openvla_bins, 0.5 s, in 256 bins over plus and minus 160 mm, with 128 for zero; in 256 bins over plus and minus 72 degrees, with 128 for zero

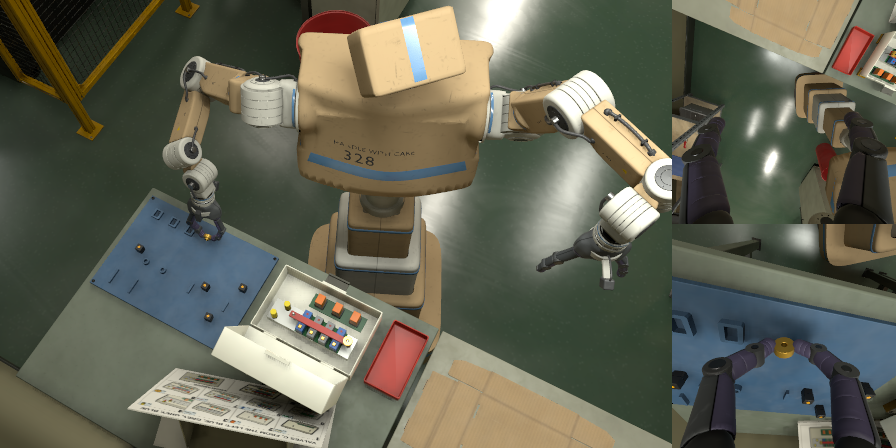R -352 31 1868, -6 64 76, 95 27 -15, 17, tips 0 -17 145, 0 17 146. L 465 86 1281, 1 43 90, -100 -6 5, 126, tips 0 75 146, 0 -74 147. Base. Camera 1718, -1 -43 -90

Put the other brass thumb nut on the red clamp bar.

110 122 95 157 118 96 4 128 128 128 128 128 128 127 128 128 128 128 128 255 128 128 128 128 128 128 128 128 128
